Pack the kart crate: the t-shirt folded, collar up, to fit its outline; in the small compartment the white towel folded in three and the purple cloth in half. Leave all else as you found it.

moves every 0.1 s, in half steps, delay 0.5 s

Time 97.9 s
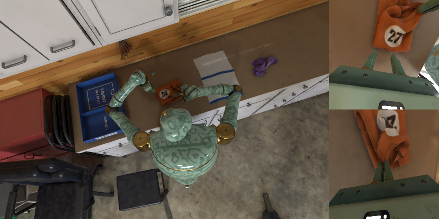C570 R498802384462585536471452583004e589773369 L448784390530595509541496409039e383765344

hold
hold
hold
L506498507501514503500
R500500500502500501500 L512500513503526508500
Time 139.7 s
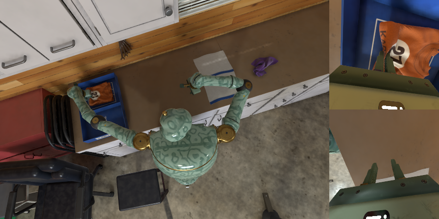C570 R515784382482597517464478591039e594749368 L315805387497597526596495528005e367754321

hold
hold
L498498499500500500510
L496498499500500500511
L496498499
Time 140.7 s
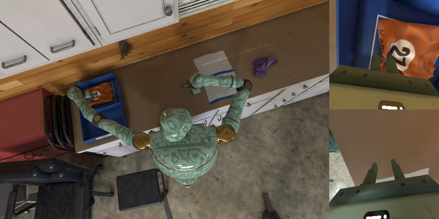C570 R515784383482597517464478591039e594749368 L315808387500597525596493528016e368755324

L494496498
L494494498499500502503
L496488499499500502500
L499482497500500504500
L502472494500500506500
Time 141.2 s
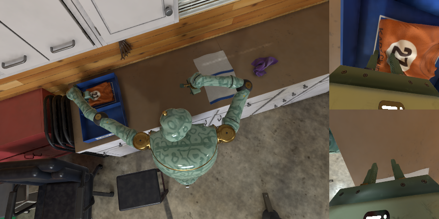C570 R515784383482597517464478591039e594749368 L313808386499597525596493528040e370755326

L503460493499498504503
L507452494499500504500e491472484
Re497506501 L508448495497500503507
L514442490496500500500
L523436491494500500506
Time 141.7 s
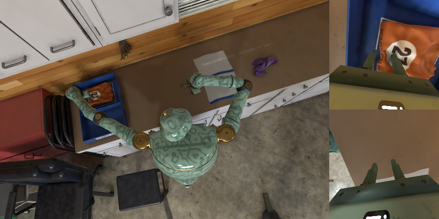C570 R515784383482597516464478591039e594749368 L313805386496597524596497528043e368754323

L531432491492500499500
L537434488492500499511
L542438486490500498500
L545444487490500498511
L550448487490500498500e499478487
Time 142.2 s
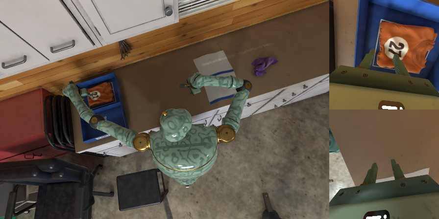C570 R515784383482597517464478591039e594750368 L316791384495598521596499528059e367747319

L553452484489500496509e502478484
L558454481489500496500e501478487
L556462483489500496500
L536476490
hold
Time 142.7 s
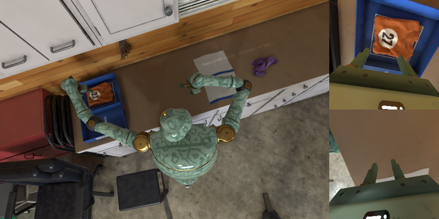C570 R515784383482597516464478591039e594750368 L326775381495599513596501528081e366742315

hold
hold
R502496505501502498500 L520498503499506497500
R503494510499504497500 L540498509498514499496
R502492511 L551498513500520500500
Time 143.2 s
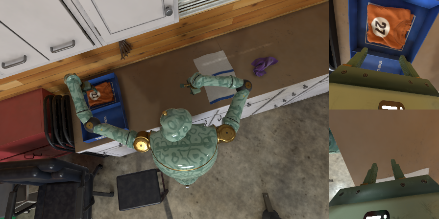C570 R515784383482597517464478591039e594750368 L337768378497600507596501528090e366738313

R503492514498504499500 L554498514500524500497
R503490514496504499500 L561496515500526500500
R504488517497506497500 L566496517498526499497
R504488517497506497500 L570496518498528499500
R504486519497506497500 L574498519498530499496
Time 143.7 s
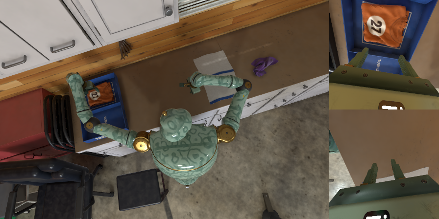C570 R515783384484597516466479591039e593749368 L342768379498600506598501522086e366738313

R503486520 L578498521498532499500
R503486520496506499500 L581498522498534499496
R505486521496506499500 L586496522500536500500
R505486521497506497500 L588496523500536500496
R504486523497506497500 L590496523498536499500
